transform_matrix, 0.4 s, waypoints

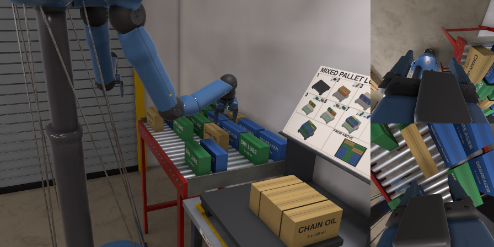R 599 -26 186, 24 37 -90, 91 -41 7, 76. L 252 658 184, 0 0 -100, 94 -34 0, 94. Base. Camera -244 -1205 687, 44 83 -34, 88 -47 1
right matrix: 0.346 0.908 0.236 0.599 0.832 -0.413 0.371 -0.026 0.434 0.068 -0.898 0.186; gripper: 0.076
left matrix: 0.341 0.940 -0.002 0.252 0.940 -0.341 0.001 0.658 0.001 -0.002 -1.000 0.184; gripper: 0.094
base: 0.000 0.000 0.000

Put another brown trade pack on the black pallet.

right matrix: 0.126 0.989 0.075 0.620 0.884 -0.146 0.443 0.068 0.450 0.010 -0.893 0.157
left matrix: 0.341 0.940 -0.002 0.252 0.940 -0.341 0.001 0.658 0.000 -0.002 -1.000 0.184
